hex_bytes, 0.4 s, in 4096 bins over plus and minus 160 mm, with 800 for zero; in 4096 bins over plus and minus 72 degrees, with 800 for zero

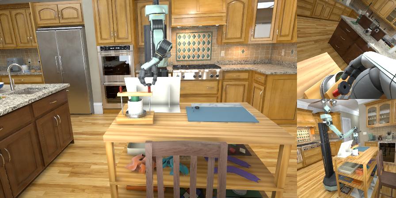R -4 237 1240, 0 100 -1, -97 0 -24, 39, tips 17 27 148, 32 85 150, 8 85 150, -13 50 70. Base. Camera 496, -1 27 96, 100 3 0

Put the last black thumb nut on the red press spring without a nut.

8027F976E80080080097180A7EE8007FF80A7FF8018247FF8017ED83F800800800
